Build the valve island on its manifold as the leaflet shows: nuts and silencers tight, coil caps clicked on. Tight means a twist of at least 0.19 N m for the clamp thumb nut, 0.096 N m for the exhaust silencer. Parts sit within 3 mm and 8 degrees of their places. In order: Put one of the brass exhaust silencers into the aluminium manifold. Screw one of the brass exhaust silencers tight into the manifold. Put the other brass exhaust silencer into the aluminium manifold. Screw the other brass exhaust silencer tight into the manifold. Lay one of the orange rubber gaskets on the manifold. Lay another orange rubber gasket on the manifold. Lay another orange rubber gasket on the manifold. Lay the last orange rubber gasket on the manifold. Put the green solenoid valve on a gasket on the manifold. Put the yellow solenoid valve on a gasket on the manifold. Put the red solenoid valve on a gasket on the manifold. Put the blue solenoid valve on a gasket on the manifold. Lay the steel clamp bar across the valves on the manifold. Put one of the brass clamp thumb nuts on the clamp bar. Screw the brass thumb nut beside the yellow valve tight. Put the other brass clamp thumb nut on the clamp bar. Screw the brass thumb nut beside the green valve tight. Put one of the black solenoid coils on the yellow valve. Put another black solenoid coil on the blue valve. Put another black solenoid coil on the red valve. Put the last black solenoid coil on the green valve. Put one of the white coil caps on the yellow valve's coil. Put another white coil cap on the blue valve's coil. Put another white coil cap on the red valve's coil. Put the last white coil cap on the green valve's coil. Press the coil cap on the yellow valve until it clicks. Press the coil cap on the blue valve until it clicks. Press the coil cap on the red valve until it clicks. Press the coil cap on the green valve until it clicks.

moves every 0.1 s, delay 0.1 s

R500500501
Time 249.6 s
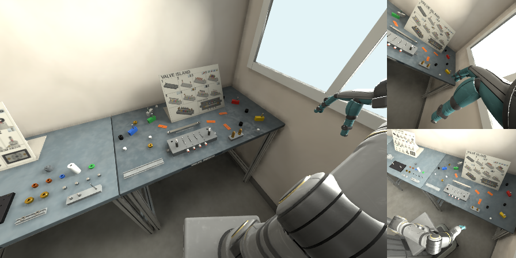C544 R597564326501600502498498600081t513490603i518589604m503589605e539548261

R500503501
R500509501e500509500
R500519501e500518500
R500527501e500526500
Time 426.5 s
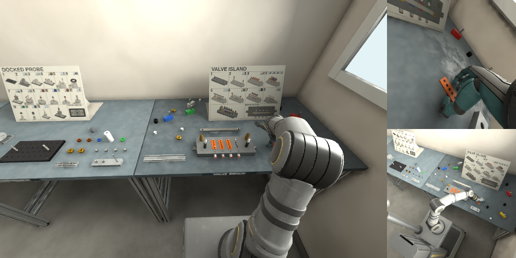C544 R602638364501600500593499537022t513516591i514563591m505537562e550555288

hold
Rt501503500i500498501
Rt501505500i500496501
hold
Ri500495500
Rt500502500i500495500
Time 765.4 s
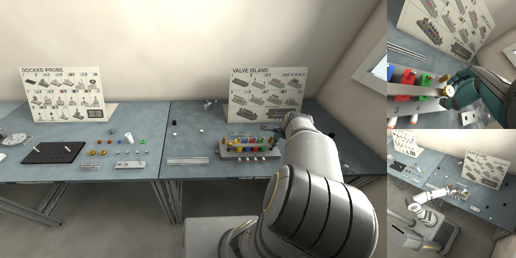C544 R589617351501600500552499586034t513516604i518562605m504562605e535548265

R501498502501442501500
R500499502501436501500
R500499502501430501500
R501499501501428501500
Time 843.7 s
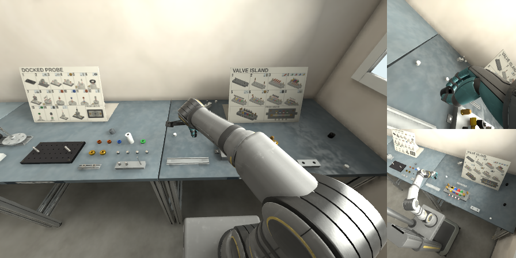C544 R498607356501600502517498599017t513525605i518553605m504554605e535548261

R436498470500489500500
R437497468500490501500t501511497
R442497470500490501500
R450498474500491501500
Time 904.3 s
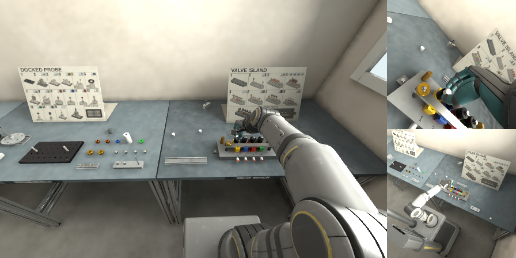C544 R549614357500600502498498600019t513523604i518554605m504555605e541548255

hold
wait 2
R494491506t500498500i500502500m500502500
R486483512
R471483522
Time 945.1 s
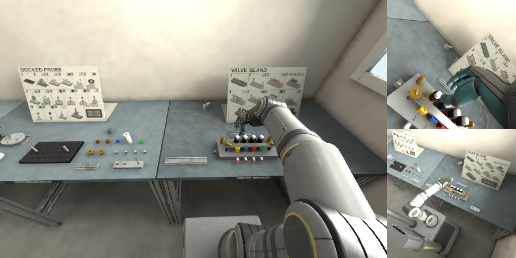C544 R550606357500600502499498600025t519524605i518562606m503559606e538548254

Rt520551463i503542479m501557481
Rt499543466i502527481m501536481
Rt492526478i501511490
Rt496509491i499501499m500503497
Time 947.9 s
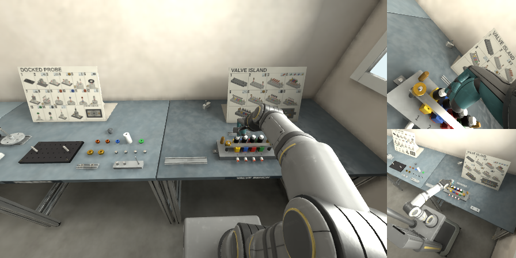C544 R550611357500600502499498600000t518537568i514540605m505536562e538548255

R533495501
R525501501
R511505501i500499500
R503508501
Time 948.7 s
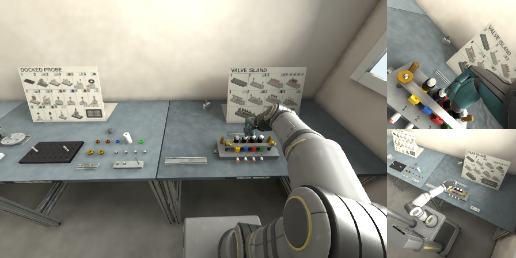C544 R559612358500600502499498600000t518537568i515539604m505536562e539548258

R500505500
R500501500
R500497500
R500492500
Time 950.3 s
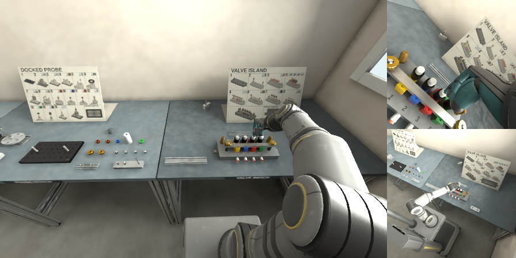C544 R568612358500600503499497600000t518537568i515538604m505536562e541548261

R500497499
R500493500i499504501
R510490500
R526491500i500501500
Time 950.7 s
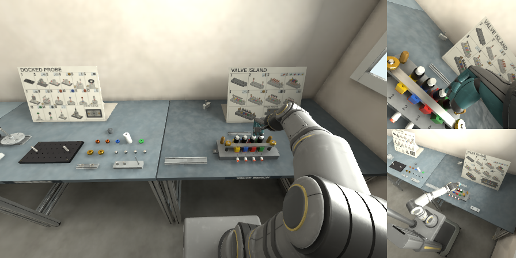C544 R568611358500600502499498600000t518537568i514540605m505536562e540548261

R533496499i500499500
R525502500i500499500
R511506500
R503509501
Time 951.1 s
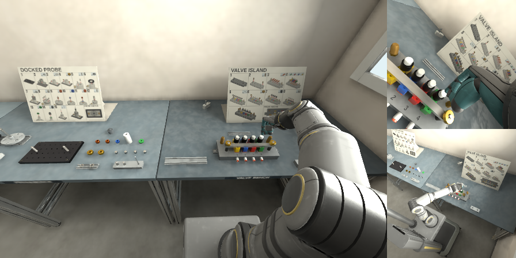C544 R576610357500600502499498600000t518537568i514541605m505536562e541548264

R501510501
R500510500
R500510500
R500509499
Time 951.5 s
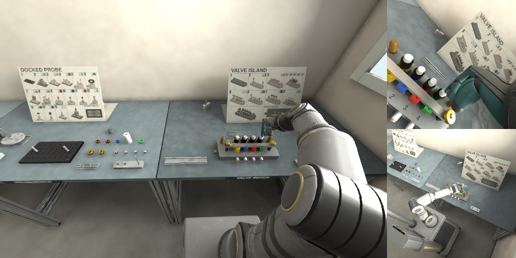C544 R577612358500600502499498600000t518537568i515540604m505536562e542548265

R500507500
R500503500
R500498500
R500493500i500502501
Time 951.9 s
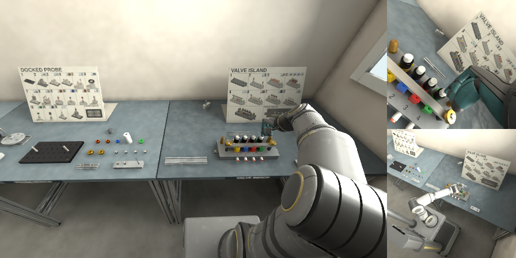C544 R577612358500600502499498600000t518537568i515539604m505536562e542548265

R501486500
R502478500
R507472498
R513468495
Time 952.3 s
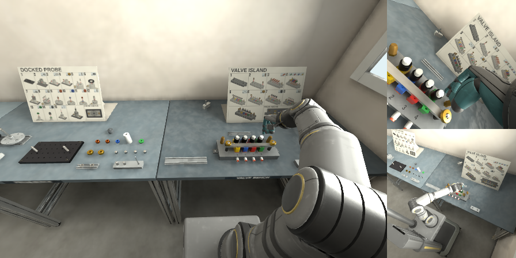C544 R577607357500600502499498600000t518537568i515540605m505536562e542548264

R521469491
R528473487
R526480487i499500500
R518489491
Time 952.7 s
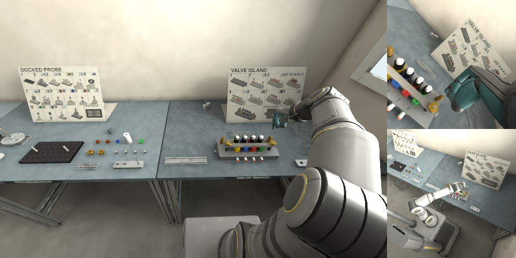C544 R584597354500600502499498600000t518537568i515540605m505536562e542548263

hold
hold
R501500500
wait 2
Rt500500506i499507502m500500503
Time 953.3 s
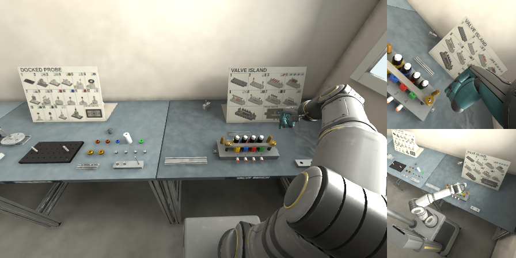C544 R587595352500600502499498600000t518537568i514540605m505536562e542548264

Rt498493525i499523504m500502518
Rt496472536i501534503m499519536
Rt495457530i502537499m498546539
Rt497460514i504530496m499546525
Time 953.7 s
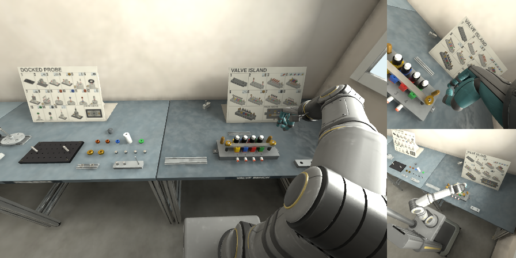C544 R587595352500600502499498600017t515525597i514565608m504543589e542548264

Rt498473501m500537508
Rm500518500
Ri501503499
hold
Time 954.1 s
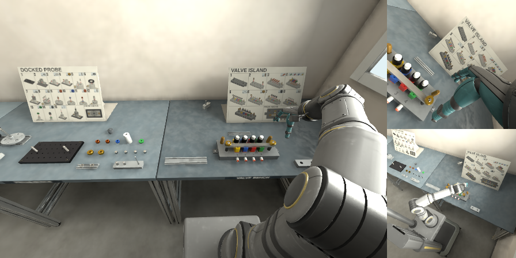C544 R587595352500600502499498600081t512491604i517589604m503588605e542548264

hold
hold
hold
hold
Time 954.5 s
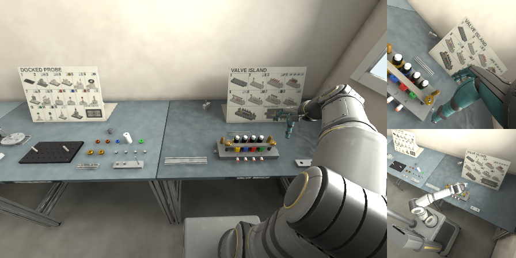C544 R587595352500600502499498600081t512490603i517589604m503589605e542548264

hold
hold
hold
hold
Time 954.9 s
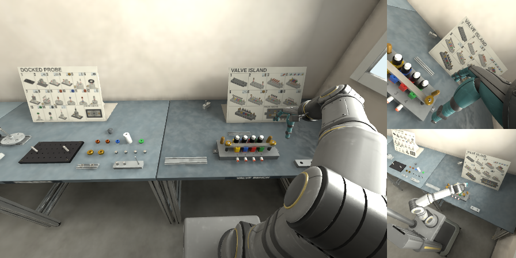C544 R587595352500600502499498600081t512490603i518589604m503589605e542548264

done
